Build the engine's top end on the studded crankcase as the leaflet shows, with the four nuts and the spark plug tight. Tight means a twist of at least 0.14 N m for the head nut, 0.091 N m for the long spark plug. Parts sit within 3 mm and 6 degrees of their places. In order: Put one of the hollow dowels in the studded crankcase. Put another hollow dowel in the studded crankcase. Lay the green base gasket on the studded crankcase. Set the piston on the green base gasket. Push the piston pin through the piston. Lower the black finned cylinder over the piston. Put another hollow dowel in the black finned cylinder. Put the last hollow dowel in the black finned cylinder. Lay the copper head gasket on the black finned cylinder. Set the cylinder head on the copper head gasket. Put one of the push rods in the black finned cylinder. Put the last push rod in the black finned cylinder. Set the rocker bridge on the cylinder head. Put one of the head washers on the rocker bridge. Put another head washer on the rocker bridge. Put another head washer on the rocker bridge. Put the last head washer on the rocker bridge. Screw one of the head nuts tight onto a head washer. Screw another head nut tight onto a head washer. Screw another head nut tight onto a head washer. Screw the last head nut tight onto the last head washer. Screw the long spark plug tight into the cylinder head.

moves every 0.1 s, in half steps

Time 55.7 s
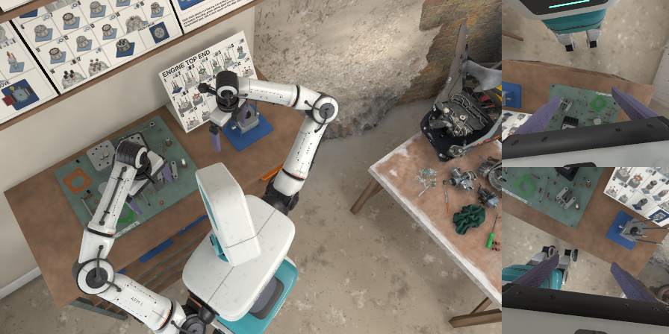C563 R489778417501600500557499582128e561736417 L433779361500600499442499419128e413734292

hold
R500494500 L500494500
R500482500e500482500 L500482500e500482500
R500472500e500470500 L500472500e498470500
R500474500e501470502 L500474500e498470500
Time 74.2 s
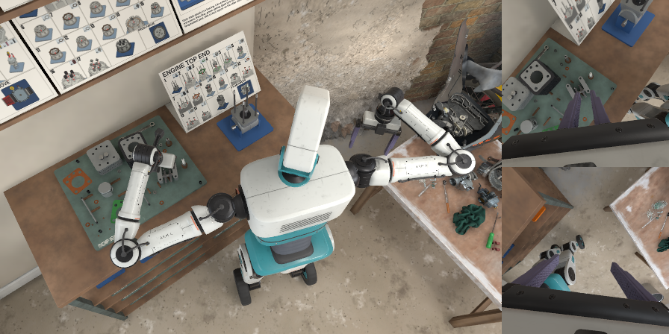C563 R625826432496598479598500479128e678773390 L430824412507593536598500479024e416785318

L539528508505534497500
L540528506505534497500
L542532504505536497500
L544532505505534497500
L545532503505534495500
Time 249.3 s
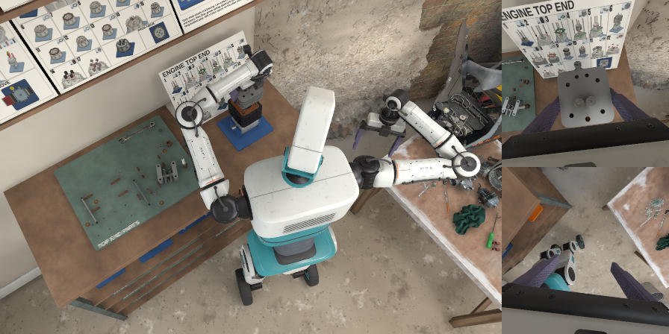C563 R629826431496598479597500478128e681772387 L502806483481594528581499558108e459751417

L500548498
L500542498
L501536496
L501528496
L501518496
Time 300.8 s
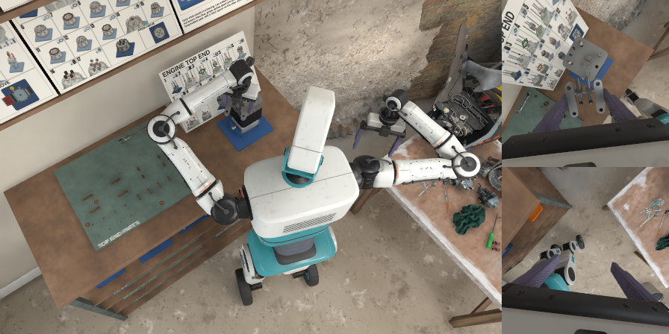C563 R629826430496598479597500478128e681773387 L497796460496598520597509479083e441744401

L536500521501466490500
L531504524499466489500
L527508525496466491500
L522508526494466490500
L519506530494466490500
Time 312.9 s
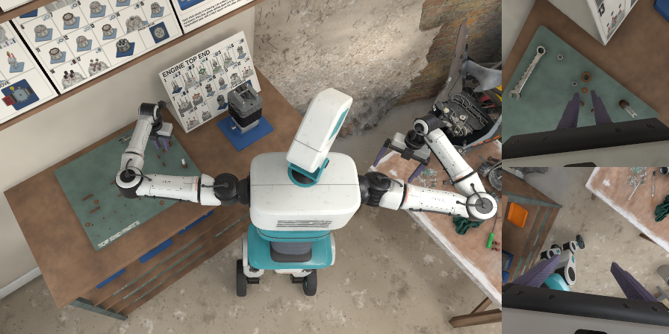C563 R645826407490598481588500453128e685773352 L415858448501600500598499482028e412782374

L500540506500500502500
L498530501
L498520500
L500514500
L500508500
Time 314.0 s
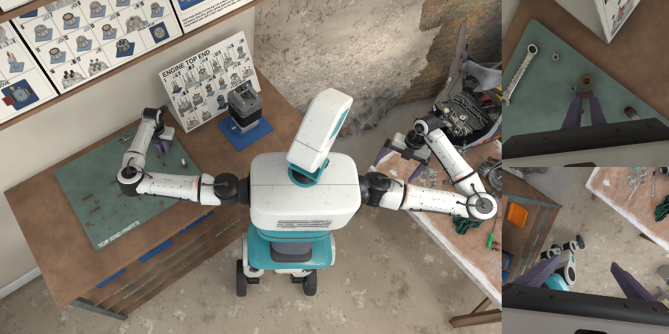C563 R645826407490598481588500453128e685773352 L415866449501600500598499482017e412782376

hold
hold
L500474502
L501444502
L504420501
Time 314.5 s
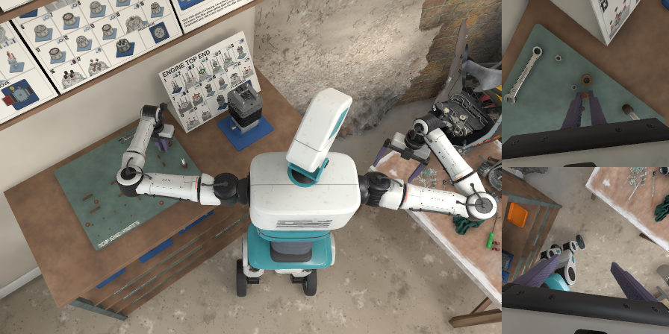C563 R645826407490598481588500453128e685773352 L415860450501600500598499482017e412782375

L510414502500500500500
L527414509503502503500
L544416515507504506500
L563422522511506507500
L574430525513506507500
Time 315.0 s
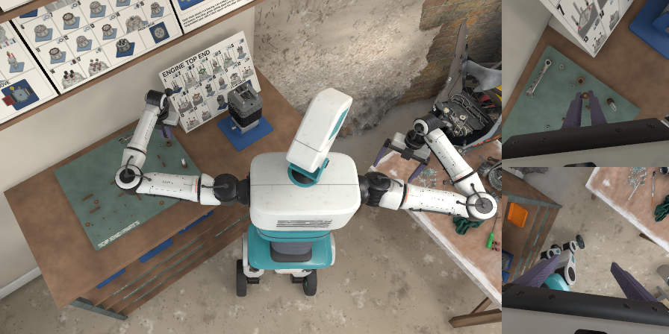C563 R645826407490598481588500453128e685773352 L424837453497600507598504480017e412780376

L580434526513508507500
L582436527513508505500
L586438528512508503500
L590438529510508501500e513470553
L592440527507508498500e520462561
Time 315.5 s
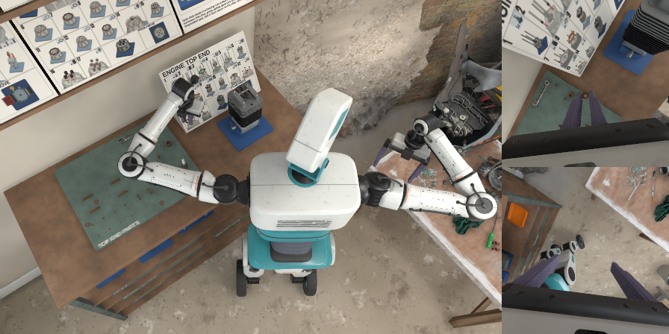C563 R645826407490598481588500453128e685773352 L447819460493598519596512474017e414774387

L591440523503508497500e525460564
L587446522499508496500e529464565
L587450524497508495500e537460567
L591452523493508494500
L596454522491508494500
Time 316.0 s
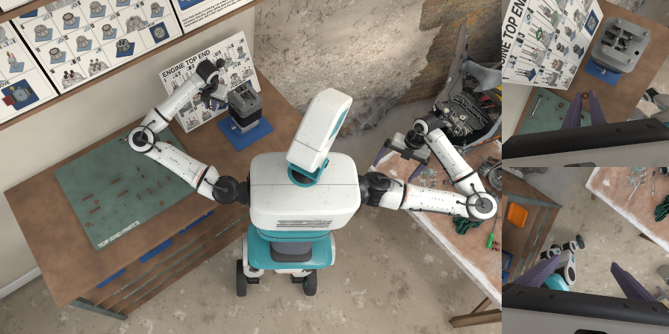C563 R645826407490598481588500453128e685773352 L472804466498598517594508467017e424763406

L600464521487508495500
L600472519484508496500e574448566
L589480516484508498500e573448553
L573484514486506499500e563464543
L551494511490504498500e547476528
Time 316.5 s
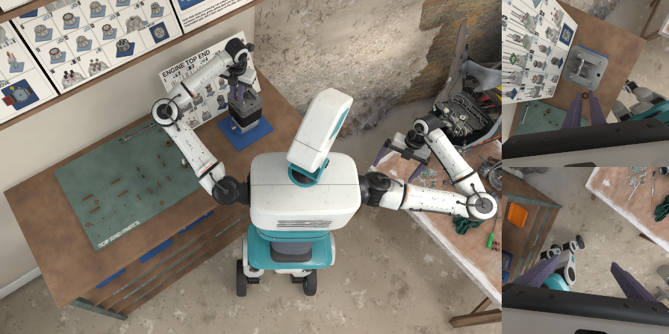C563 R645826407490598481588500453128e685773352 L497797470501600503592501460017e443752422

L531502508494502499500e530482514
L515508506
L506514501
L502518500
L500518500
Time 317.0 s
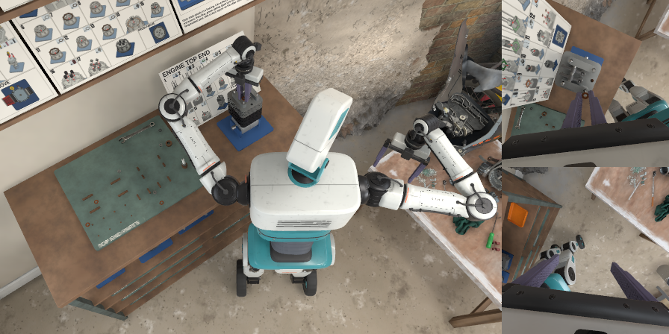C563 R645826407490598481588500453128e685773352 L501799472501600500591499459017e446750425

hold
L498504500
hold
hold
hold
L500502502
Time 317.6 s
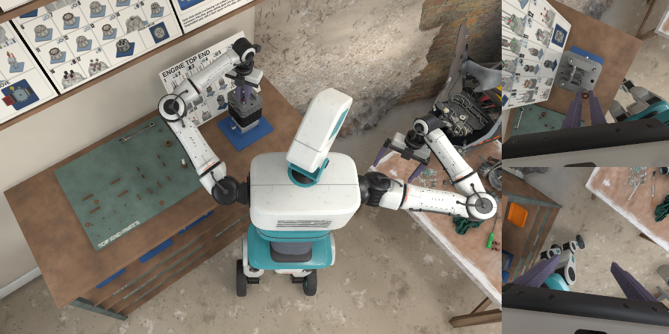C563 R645826407490598481588500453128e685773352 L501801472501600500591499459017e446751425

L499506504
L499508504
L500508502
L500508500
L500506500
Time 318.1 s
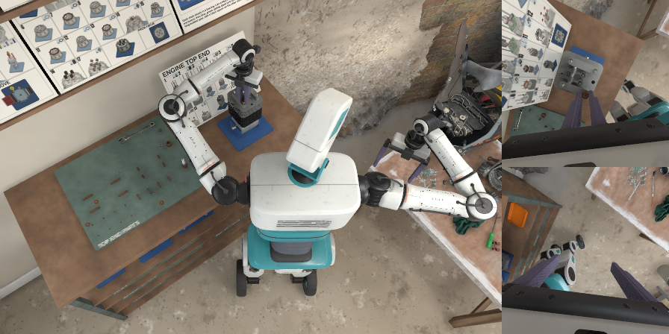C563 R645826407490598481588500453128e685773352 L501803472501600500591499459017e445752425

L500504500
L500504500
L500504500
L500504500
L500506500
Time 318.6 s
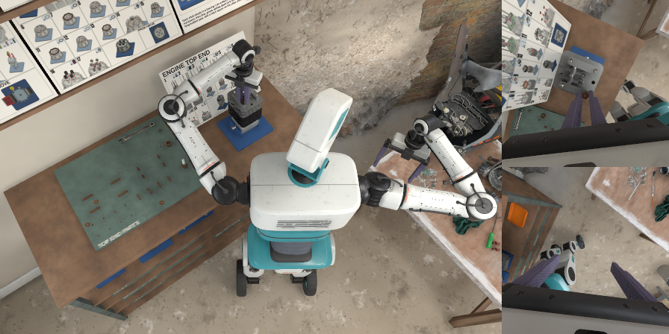C563 R645826407490598481588500453128e685773352 L501804472501600500591499459017e445752425

L500510500
L500512502
L500510502
L500510502
L498510501
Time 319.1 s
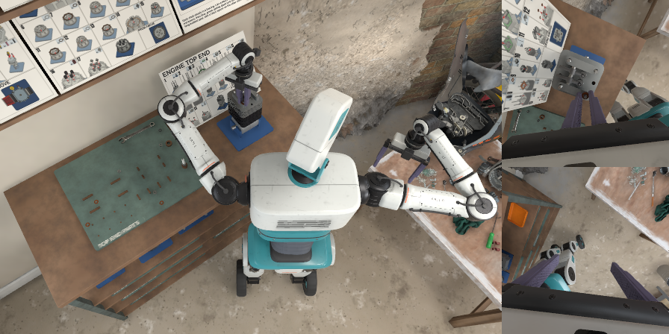C563 R645826407490598481588500453128e685773352 L501807472501600500591499459017e445753425

L498508501
hold
L500500502
hold
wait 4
L500500502500500500515
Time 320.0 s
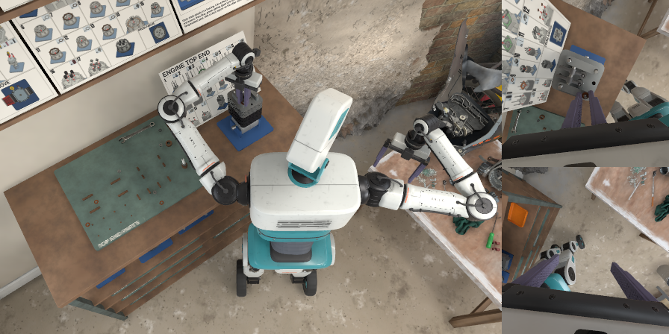C563 R645826407490598481588500453128e685773352 L501807472501600500591499459017e445754425

L500500502500502500509
hold
L500498502500500500500
hold
hold
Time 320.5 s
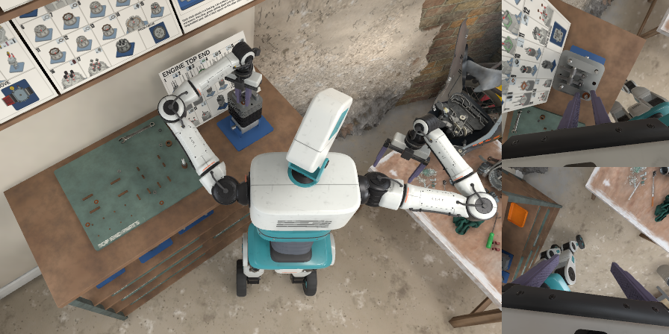C563 R645826407490598481588500453128e685773352 L501806472501600500591499459026e445754425

L500490498
L502472499
L502470499
L502484499
hold
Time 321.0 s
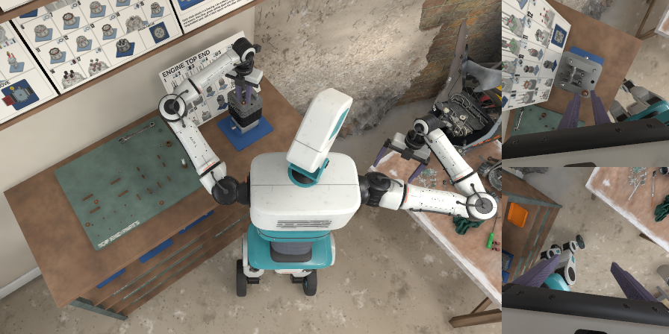C563 R645826407490598481588500453128e685773352 L501802472501600500591499458026e446752425

hold
L490480491500502500500
L477464478500504500500
L454476453500508500500
L434502434500512500504
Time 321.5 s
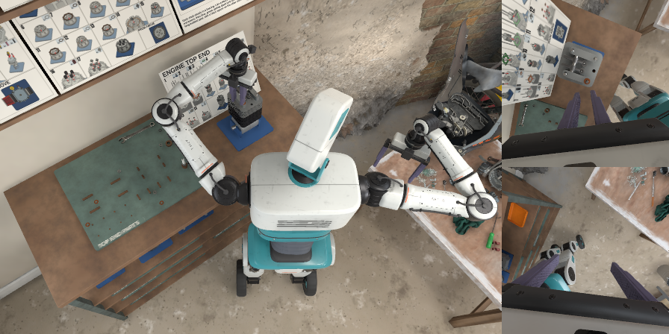C563 R645826407490598481588500453128e685773352 L494797465501600500589499454026e441751421

L424520425500514500500
L423526423498514501500
L425532421498514501500
L426540424498514500500
L426544424498514500500
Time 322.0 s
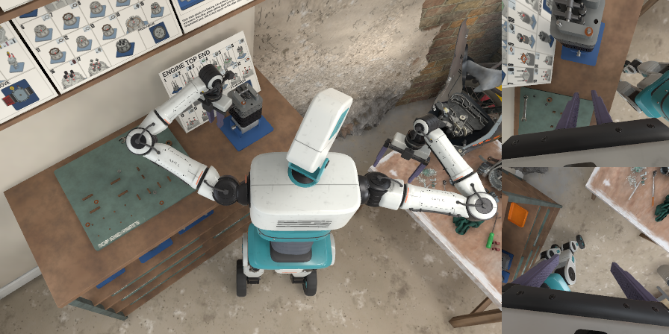C563 R645826407490598481588500453128e685773352 L474806445502600500582499443030e421762401

L428546426498514501500
L429546429498512501500
L431546431498512501503
L431548431498512500500
L433550431500514500500
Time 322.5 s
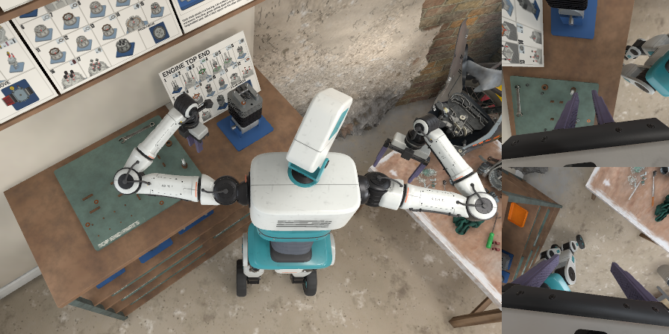C563 R645826407490598481588500453128e685773352 L454819426502600500575499433033e412778374

L433552430500514502495
L433552430498512501500
L433554430498512500500
L435554432500512500500e538526382
L435554432500512502500e546496382
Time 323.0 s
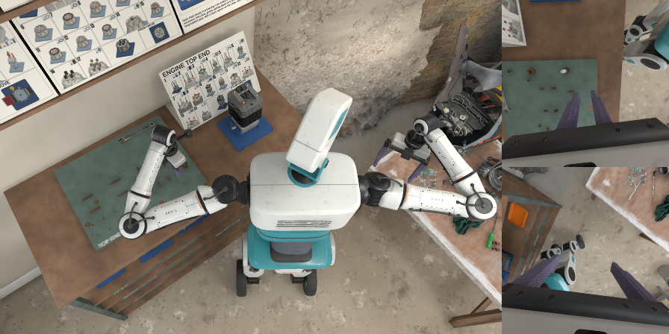C563 R645826407490598481588500453128e685773352 L436834407502600500566499425028e417791341

L434552434500512502500e553472389
L436550434500512502500e555460403
L437548439500512502500e553458421
L449544450500510502500e539478450
Re500502500 L464540464500508502500e529498468
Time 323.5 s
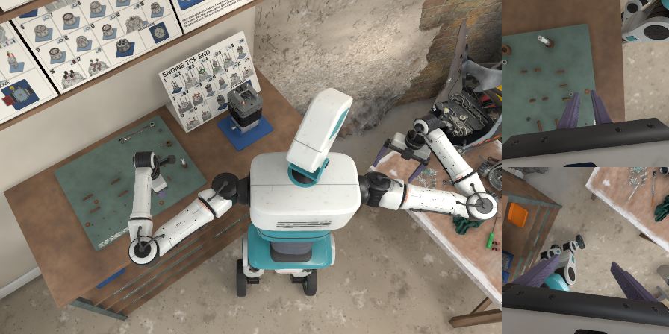C563 R645826407490598481588500453128e685773352 L420847391501600499558499419028e430783317

L479538478
L488538489
L495538495
L499534498500500500500
L500520500
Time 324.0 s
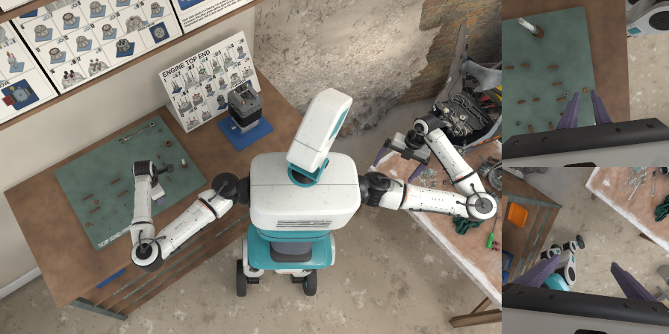C563 R645826407490598481588500453128e685773352 L418857389501600499557499418028e432783315

hold
hold
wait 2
L502518499e503510497
L502536499
L500538498
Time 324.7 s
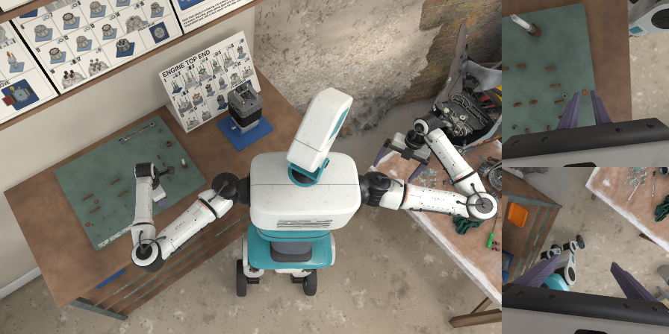C563 R645826407490598481588500453128e685772352 L418861389501600499557499418028e432785315

L500528500
L500520502
L500514500
L500508500
hold
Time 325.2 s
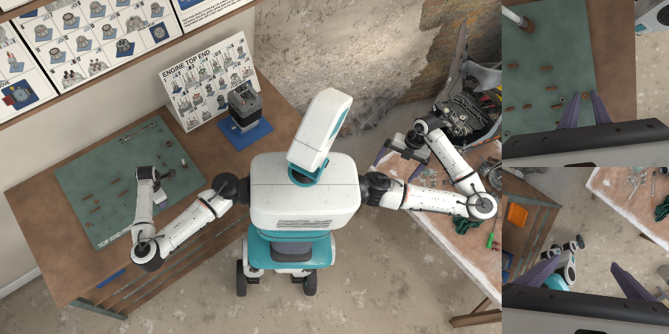C563 R645826407490598481588500453128e685772352 L418866389501600499557499418028e432785315

hold
L500502500500500500472
hold
hold
hold
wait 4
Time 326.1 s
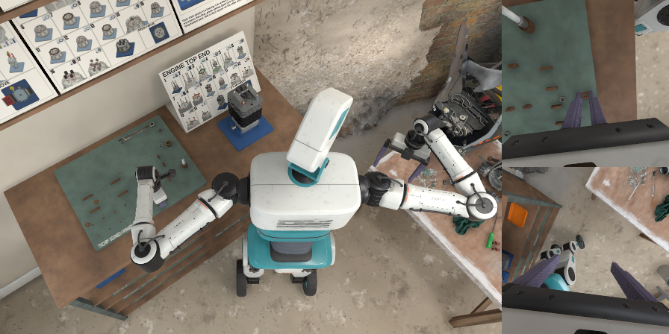C563 R645826407490598481588500453128e685772352 L418866389501600499557499418016e432785315

L500472498
L500440498e509500490
L503424503
L508420510
L520422526
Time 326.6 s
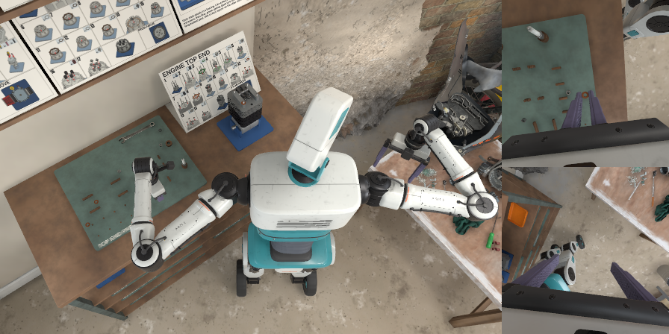C563 R645826407490598481588500453128e685772352 L419848390500600500557499418016e432783315

L532426543500498500500e464494538
L547438559500496500500e452498560
Re500500500 L556448572499494498500e443492578
L557452576500494498500e447474588
L558456574500494498500e453476595
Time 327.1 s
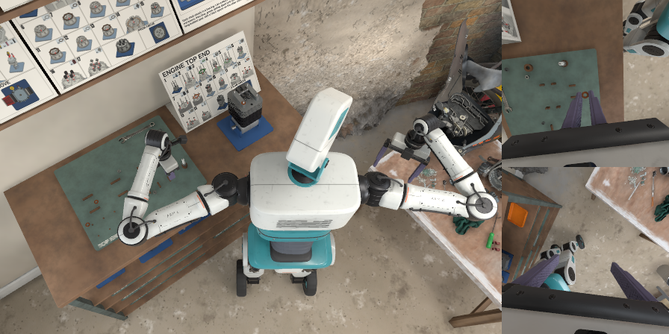C563 R645826407490598481588500453128e685772352 L433833407500600499561499421016e420780332

L560456575500494498500e457490607
L561458575500494498500
L563458576500496500500
L564458574500496500500
L563458576500494500500
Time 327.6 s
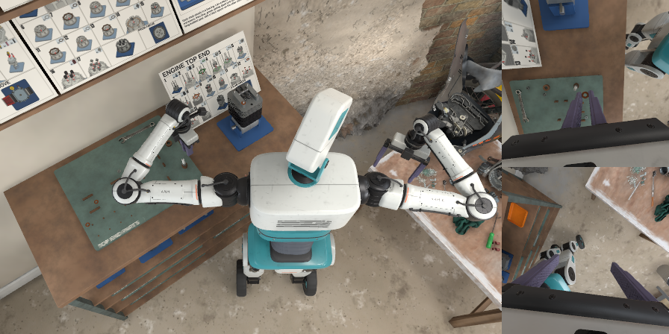C563 R645826407490598481588500453128e685773352 L450821427501600499565499424016e411779365

L563458578502494499500
L562460580502494499500e522492625
L562460580500494500500e530482617
L562464580500494500500e539470607
L562466580502496500500e546466596
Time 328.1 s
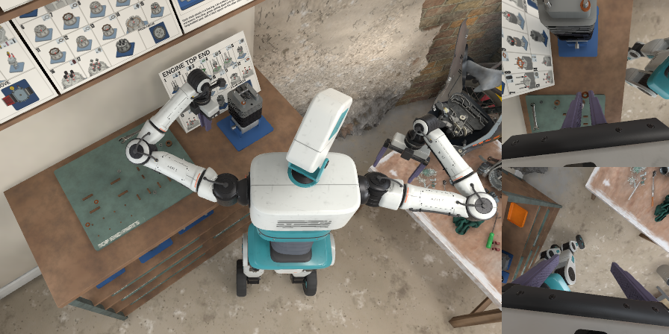C563 R645826407490598481588500453128e685773352 L467810449501600498569498428016e418776399

L565464578502496500500e549460584
L565464576502494500500e552446571
L563468576502494499500e556436557
L561470575502494499500e560432548
L563472578502494499500e567430544
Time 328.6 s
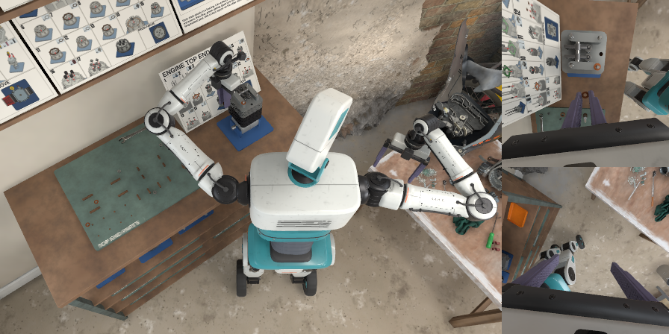C563 R645826407490598481588500453128e685773352 L485801469501600498573498432016e434761418

L564474582504494499500e576434542
L564480582504496499500e581454545
L560484579502496499500
L552492571502496500500
L545498559502496500500
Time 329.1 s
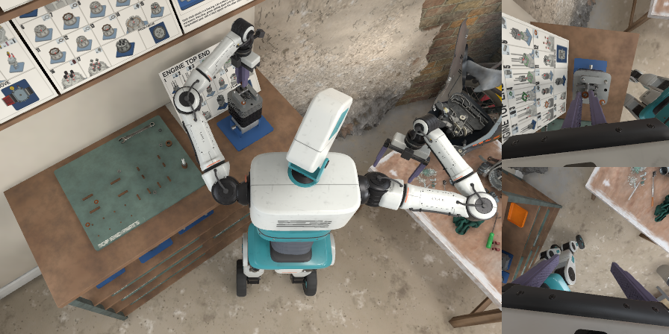C563 R645826407490598481588500453128e685773352 L501796490500600499576499436016e457750431

L533500541
L518504525502498499500
L507512512
L501518504
L500520502
